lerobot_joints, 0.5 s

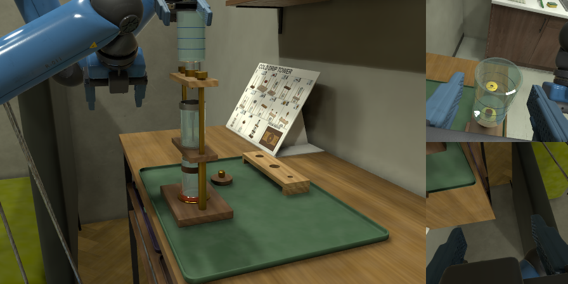R joints -2 -23 141 47 -109 111, 271 -55 254, -1 69 -72, -100 -1 0, 80. L joints -10 11 126 66 -102 136, 425 -49 412, 0 -91 -42, -100 0 0, 76. Torso joints 845. Base. Camera 213 -787 378, 32 90 -29, 94 -34 0
{"right_j1.pos": -2.0, "right_j2.pos": -22.8, "right_j3.pos": 140.5, "right_j4.pos": 47.0, "right_j5.pos": -108.7, "right_j6.pos": 111.1, "right_grip.pos": 85, "left_j1.pos": -10.2, "left_j2.pos": 11.2, "left_j3.pos": 125.7, "left_j4.pos": 65.6, "left_j5.pos": -101.6, "left_j6.pos": 136.4, "left_grip.pos": 81, "t1.pos": 844.8, "forward.pos": 0.0, "left.pos": 0.0, "turn_left.pos": 0.0}

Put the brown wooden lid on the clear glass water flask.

{"right_j1.pos": -2.0, "right_j2.pos": -22.7, "right_j3.pos": 140.5, "right_j4.pos": 47.0, "right_j5.pos": -108.7, "right_j6.pos": 111.1, "right_grip.pos": 85, "left_j1.pos": -1.3, "left_j2.pos": 8.8, "left_j3.pos": 125.1, "left_j4.pos": 69.2, "left_j5.pos": -104.5, "left_j6.pos": 131.8, "left_grip.pos": 81, "t1.pos": 844.7, "forward.pos": 0.1, "left.pos": 0.1, "turn_left.pos": 0.0}
